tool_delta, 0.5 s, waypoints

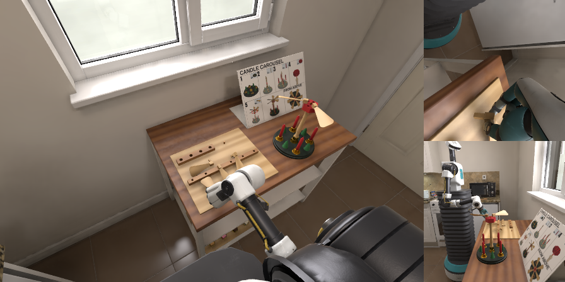R 22 726 365, -10 80 59, -76 33 -56, 1, tips 15 35 124, 17 57 125, 7 44 70, -10 40 62, -21 39 56. Base. Head -28 49. Camera 1560, 0 75 66, 100 0 0

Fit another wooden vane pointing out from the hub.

R491494486500500500499t501510497i501491497m500500495r500501496l500501497 B500500500
